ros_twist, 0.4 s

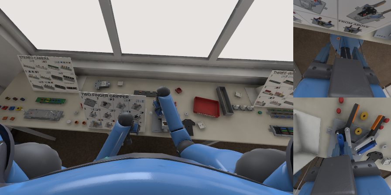R 475 -83 91, 0 0 -100, 43 -90 0, 15. L 305 108 101, 0 0 -100, -5 -100 0, 72. Base. Camera 98 2 886, 51 1 -86, 2 -100 0

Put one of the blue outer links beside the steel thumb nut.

right_twist: {linear: {x: 0.059, y: -0.172, z: 0.020}, angular: {x: 0.01, y: 0.00, z: -0.34}}
right_gripper: {position: 0.010}
left_twist: {linear: {x: 0.000, y: 0.000, z: 0.000}, angular: {x: 0.00, y: 0.00, z: 0.00}}
left_gripper: {position: 0.072}
cmd_vel: {linear: {x: 0.000, y: 0.000}, angular: {z: 0.000}}
